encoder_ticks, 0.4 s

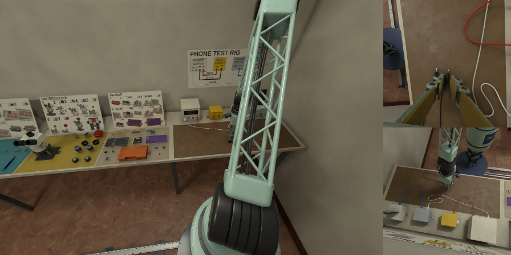R joints 59 49 119 0 12 -100, 368 -566 33, 0 0 -100, 65 -76 0, 22. Torso joints 180. Base. Camera 40 154 830, 53 -49 -69, -68 -73 0
2722,2600,3405,2052,2189,907,22,180,0,0,2048

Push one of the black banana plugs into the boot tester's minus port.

2722,2609,3407,2051,2176,907,22,180,0,0,2048
